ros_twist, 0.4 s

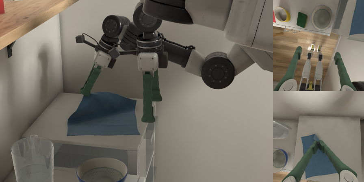R 778 -282 995, 43 9 -90, 22 -98 1, 2. L 508 -1 1082, -6 0 -100, 0 -100 0, 124. Camera 351 1103 1582, 16 -91 -38, -98 -18 1

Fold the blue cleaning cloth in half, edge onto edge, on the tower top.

right_twist: {linear: {x: 0.067, y: 0.134, z: -0.085}, angular: {x: -0.03, y: 0.17, z: -0.01}}
right_gripper: {position: 0.005}
left_twist: {linear: {x: 0.000, y: 0.000, z: 0.000}, angular: {x: 0.00, y: 0.00, z: 0.00}}
left_gripper: {position: 0.124}
